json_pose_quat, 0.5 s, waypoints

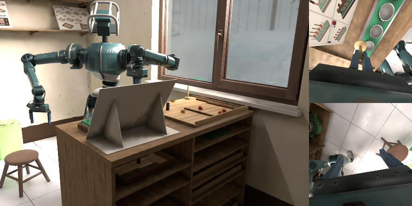R 281 -380 682, 0 0 -100, 0 -100 0, 110. L 467 298 961, 0 0 -100, -51 -86 0, 11. Base. Camera 1850 527 1244, -96 -9 -25, -10 99 2
{"right": {"position": [0.281, -0.380, 0.682], "rotation": [0.000, 1.000, 0.000, 0.000], "gripper": 0.110}, "left": {"position": [0.467, 0.298, 0.961], "rotation": [0.001, 0.964, -0.266, -0.002], "gripper": 0.011}, "base": [0.000, 0.000, 0.000]}

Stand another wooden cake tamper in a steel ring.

{"right": {"position": [0.281, -0.380, 0.683]}, "left": {"position": [0.545, 0.173, 0.959], "rotation": [0.000, 0.938, -0.346, -0.001], "gripper": 0.008}}
